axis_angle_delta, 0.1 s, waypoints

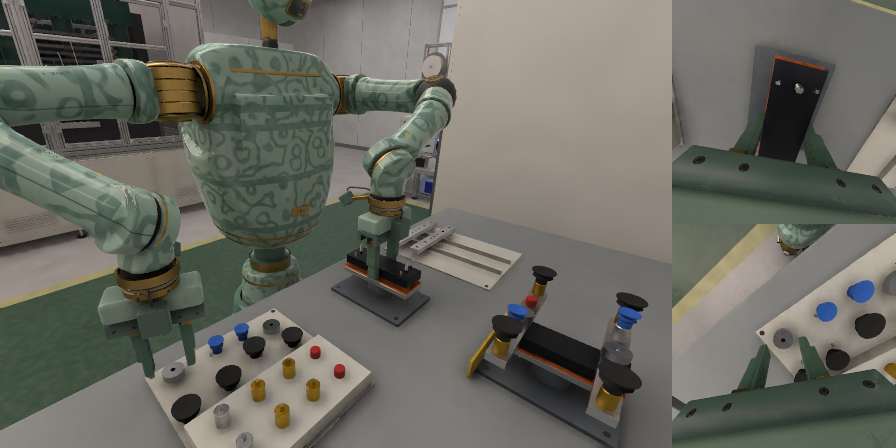R 353 -414 41, 1 0 -100, 38 93 0, 41. L 436 -29 67, 2 1 -100, 1 100 1, 50. Base. Camera 754 -507 393, -63 67 -38, 72 69 2

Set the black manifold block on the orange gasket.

right position: -0.1 0.0 0.0; rotation: -0.40 -0.71 0.58 0.4
left position: 0.0 0.0 -0.8; rotation: -0.37 0.93 0.07 0.3; gripper: 3.9
base: -0.1 0.0 0.0
